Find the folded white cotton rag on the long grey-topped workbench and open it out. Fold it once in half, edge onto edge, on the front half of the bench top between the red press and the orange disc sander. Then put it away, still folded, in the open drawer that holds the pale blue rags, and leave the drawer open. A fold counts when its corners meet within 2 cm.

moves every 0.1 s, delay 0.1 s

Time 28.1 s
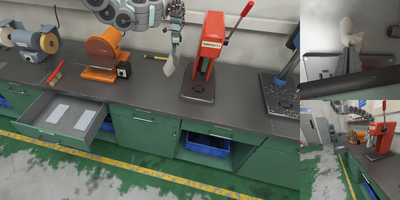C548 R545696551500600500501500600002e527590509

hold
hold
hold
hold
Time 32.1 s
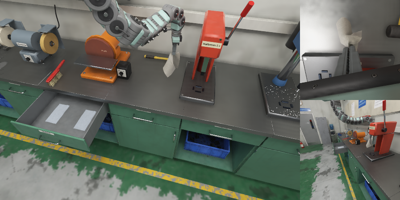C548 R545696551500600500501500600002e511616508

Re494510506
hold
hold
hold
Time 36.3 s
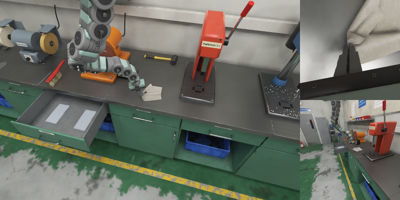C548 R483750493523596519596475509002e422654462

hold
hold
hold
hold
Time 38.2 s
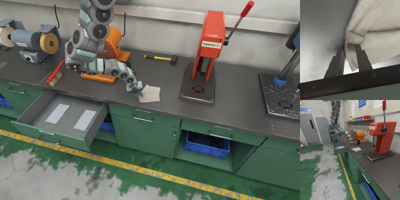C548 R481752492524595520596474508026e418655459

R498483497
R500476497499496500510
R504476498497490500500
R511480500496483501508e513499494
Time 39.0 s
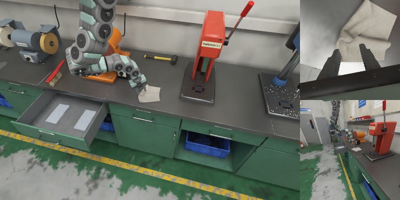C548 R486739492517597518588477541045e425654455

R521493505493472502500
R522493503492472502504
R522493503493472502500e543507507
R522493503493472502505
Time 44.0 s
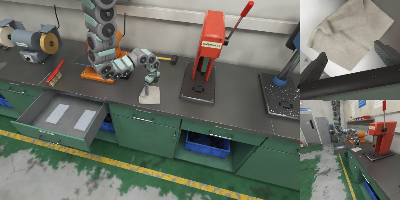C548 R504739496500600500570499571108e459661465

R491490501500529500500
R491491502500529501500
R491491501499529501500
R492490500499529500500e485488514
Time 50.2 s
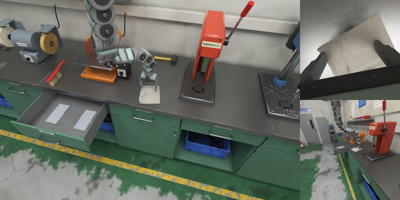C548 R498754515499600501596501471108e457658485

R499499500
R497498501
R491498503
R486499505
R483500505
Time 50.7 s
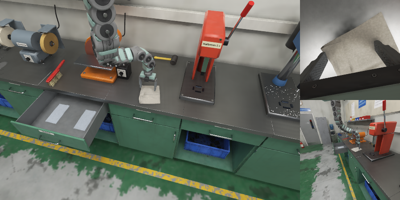C548 R495754516498600501596502471108e456657485

R484500505
R482500506
R482497506
R487487503
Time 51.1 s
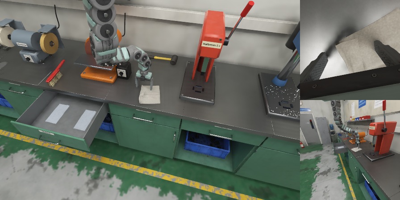C548 R486753518498600501596502471108e449656486

R492477497
R499473483
R502473469
R506474459499499499500
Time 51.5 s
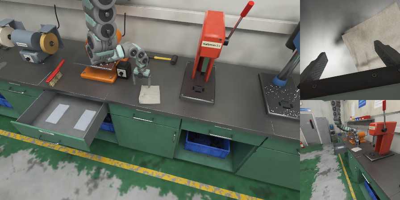C548 R485744514498600502596502471108e443652484

R507475455e488492481
R507477454498499499500e491493481
R508479460498499499500e494495482
R506487475
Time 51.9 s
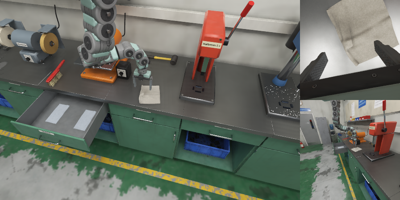C548 R487733496500600502596501472108e438649476

hold
hold
hold
R503505501499497501460
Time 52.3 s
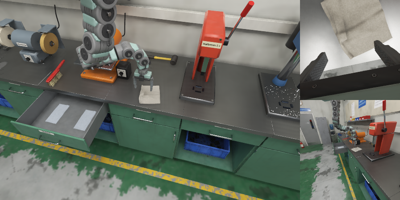C548 R488731491500600500596500473108e437648473

R505510504500495502460
R507512505501494502460
R507512504501494503500
R506512506501494503460
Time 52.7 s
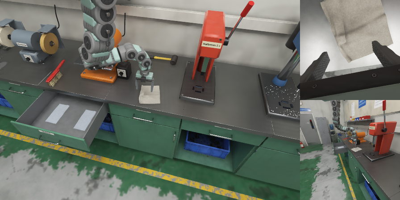C548 R490735493497600500598503480095e441651474

R506511507500494502460
R505510507501494502460
R505511506501494503460
R504513504501494503460
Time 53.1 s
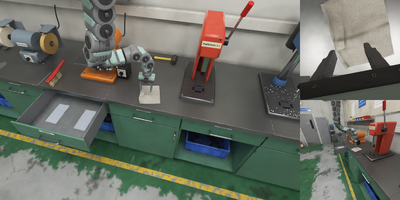C548 R492740496493600500599507489059e447654475

R504512504501495502460
R503513502500497502462
R502514502500499501500
R503514501
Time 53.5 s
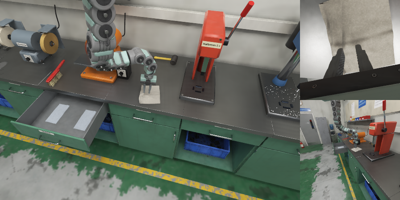C548 R494746497489599500599511495023e453658476

R501514501
R501514501
R501513501
R501507500
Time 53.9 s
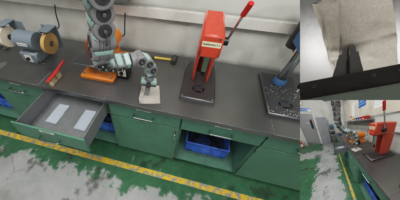C548 R494753497489599500599511495004e455660475

hold
hold
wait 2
R500501500
hold
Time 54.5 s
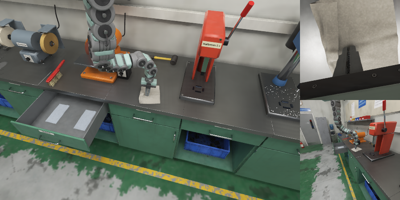C548 R494754497490599500599510495004e456661475

R500502500
hold
R500501500
R499501500500500500513
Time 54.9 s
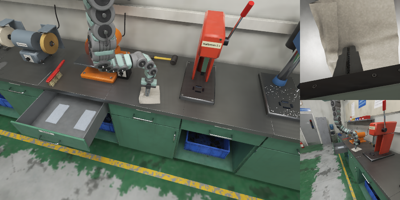C548 R494754497490599500599510495004e456661475

R497501500500500499500
R494500501500500498526
R491500501500500497500
R492501501500500496539
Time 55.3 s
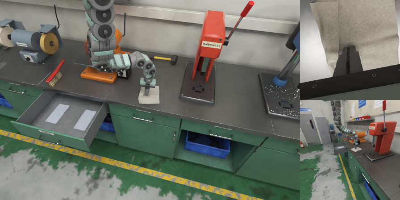C548 R492754498492600500600508495009e452661474

R493501501500500497500
R492501501500500498538
R492501500500500498500
R491501499500500498533
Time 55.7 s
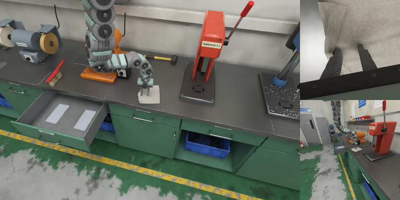C548 R490754498496600500600504495041e448660474

R492501500
R493500500500500500528
R493500500
R493501500500500499523
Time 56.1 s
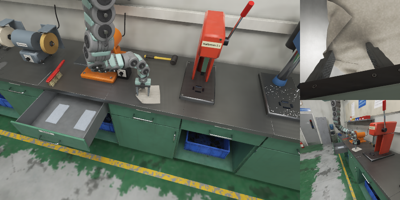C548 R486754498497600500600503495077e444660473

R493501501
R492501501500500500518
R492501501
R492501500500500500500
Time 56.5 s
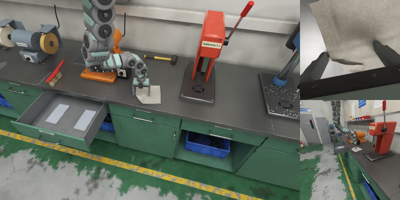C548 R483754498498600500600502495108e440659473

hold
hold
R499500500
hold
hold
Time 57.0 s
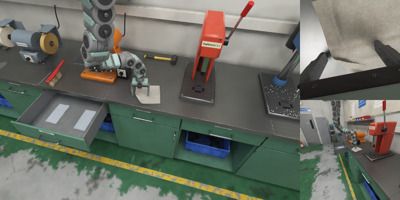C548 R482754498499600500600501495108e439659472

R499499500
R498497500
R494497500
R491499501
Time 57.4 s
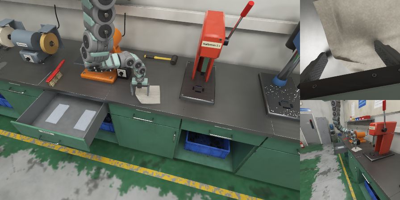C548 R480753498498600500600502495108e438658472

R488500500
R489498500
R491489500
R497478500500501500500
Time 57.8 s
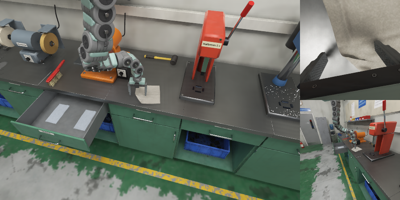C548 R476752499498600500600502495108e433656472

R509469498500506499500
R519464496499511499500
R526462496499514499500e510482513
R527465498499515499500
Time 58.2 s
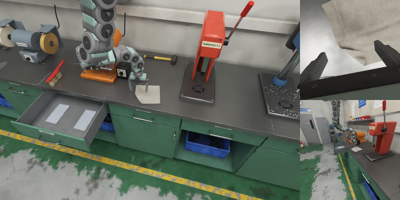C548 R482737497500600500598500481108e434649474

R517478499499510500500
hold
hold
hold
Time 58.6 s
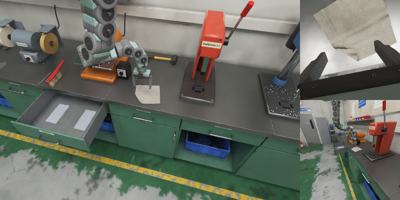C548 R486731497500600500596500473108e436647476

R503504497500492501460
R505509494500483502460
R507511493500479502460
R507511495500479503500
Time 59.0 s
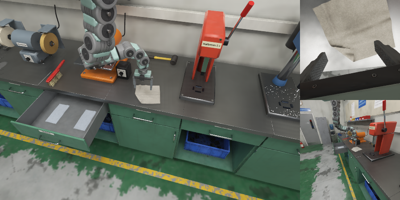C548 R487734495498600499599502489108e439650475

R508510495500479503500
R508509495500479503500
R507510494500479503500
R507511494500479503460e515509495
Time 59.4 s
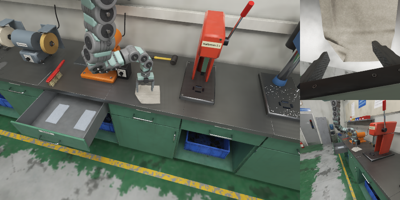C548 R491739492493600497597507524090e447657470

R505513495500479502460
R503514496500481502460
R501514495499488502460
R502513497500496501460
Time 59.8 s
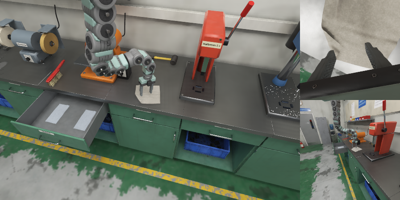C548 R493744490491599495588510547068e451660468

R502513499500500500460
R501513500500500500460
R500513501500500499460
R501512501501500499460
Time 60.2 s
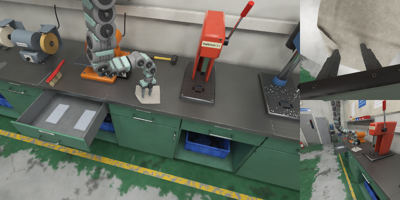C548 R493750490490599494587511549043e454662468

R501508501
hold
hold
hold
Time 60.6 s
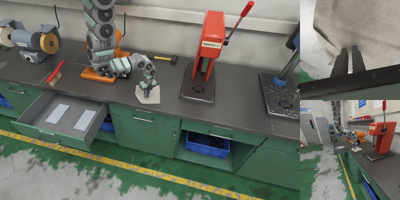C548 R493753490491599495587510549007e454664468

R499500500
hold
R500501500
R500502500
hold
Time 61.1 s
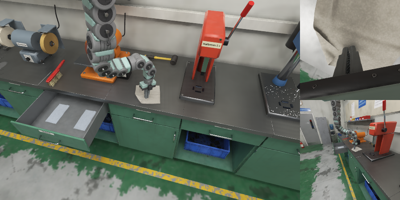C548 R493753490491599495587510549004e454664467

R499501500
R499501500500500500513
R497502498500500499500
R495502497501500498526
